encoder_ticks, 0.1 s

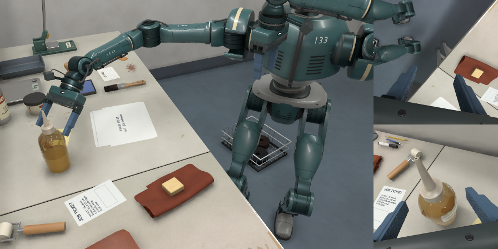R joints 82 76 -85 60 -76 37 -17, 584 -645 896, 77 -7 -63, -11 -99 -1, 97. L joints 129 1 -91 78 -52 98 -31, 362 -72 1093, 0 0 -100, 94 -34 0, 62. Torso joints 280. Camera 1182 9 1508, -75 -28 -60, -35 94 1
2986,2917,1075,2730,1184,2470,1850,97,3515,2061,1013,2936,1461,3158,1697,62,280

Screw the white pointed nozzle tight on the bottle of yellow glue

2860,2933,1134,2730,1412,2342,1621,110,3531,2056,988,2927,1480,3144,1842,62,280
